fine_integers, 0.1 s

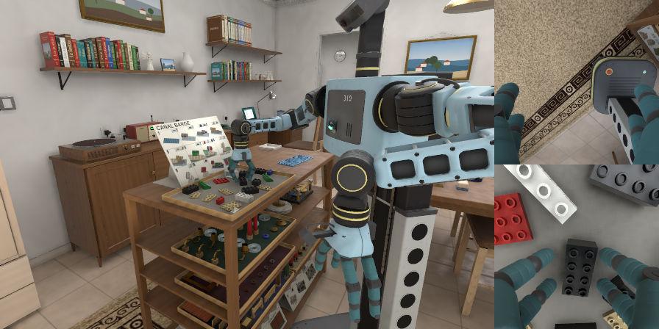R 337 -406 32, 1 0 -100, -99 -10 0, 44, tips 19 -30 131, 19 30 131, -19 30 131, -19 -30 131. L 284 342 59, 0 0 -100, 0 -100 0, 112, tips 19 66 131, 19 -66 131, -19 -66 131, -19 66 131. Base. Camera 544 734 421, -19 -94 -27, -98 20 -2
33720,-40591,3196,-23315,21027,-78,4413,1862,-2986,13086,1857,3047,13121,-1857,2975,13086,-1857,-3032,13122,28379,34179,5949,-31395,-13,1,11170,1855,6611,13103,1857,-6612,13102,-1857,-6611,13102,-1857,6615,13101,0,0,0

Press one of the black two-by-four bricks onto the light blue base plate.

33646,-40598,2647,-23316,21028,-90,4422,1872,-3039,13078,1857,3036,13128,-1857,3068,13112,-1857,-3043,13115,28355,34185,5934,-31399,-9,11,11170,1855,6612,13104,1857,-6612,13102,-1857,-6611,13102,-1857,6616,13100,2,-4,2
